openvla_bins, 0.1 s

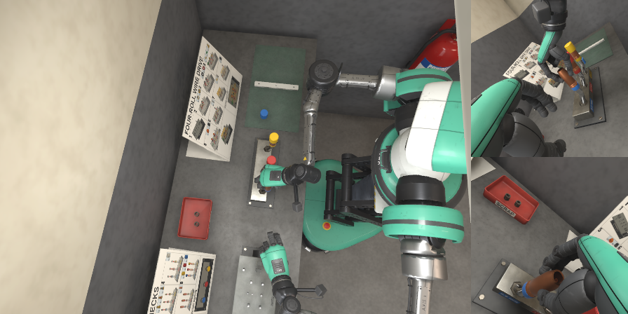R 118 103 1130, 3 27 96, -99 -13 6, 17, tips 14 30 123, 25 61 125, 7 63 125, -11 43 56, -22 42 51. L 129 290 1028, -5 -12 99, 21 97 12, 40, tips 15 -19 124, 24 -74 126, 6 -74 125, -10 -40 66, -22 -39 60. Base. Camera 1281, -5 -29 -96

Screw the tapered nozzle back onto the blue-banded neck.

128 128 128 128 128 128 6 128 128 128 128 128 128 128 128 128 128 128 128 128 128 128 128 128 128 128 128 128 107 128 128 128 128 128 128 128 128 128 128 128 128 128 128 128 128 128 128
